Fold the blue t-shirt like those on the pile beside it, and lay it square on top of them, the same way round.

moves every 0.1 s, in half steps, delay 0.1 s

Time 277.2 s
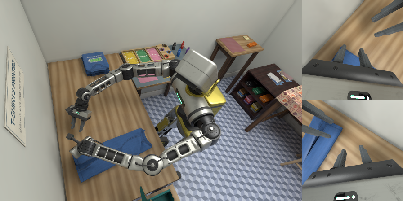C552 R426739367483582445405501530040e488690450 L434739343454582535561500579039e528693313

R500500500 B500500561
B500500551
B500500537
R498500503 L499500502 B500500520
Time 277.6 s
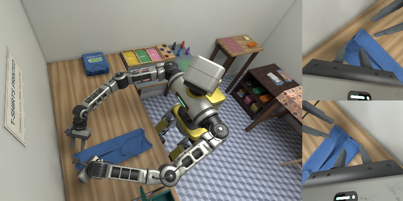C552 R435739340493582443401500513040e481690431 L447739318449582527546500589039e545693303

L498500503
R497500505 L497500505
hold
hold
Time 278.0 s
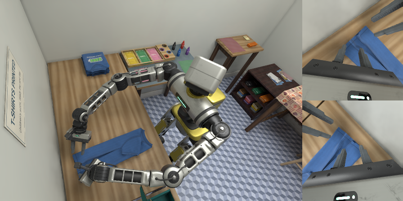C552 R436739337494582443401500511040e480690428 L448739316449582526545500589039e549693302

hold
R497516496 L496514500
R497532494 L491530500
R494536494 L490536501
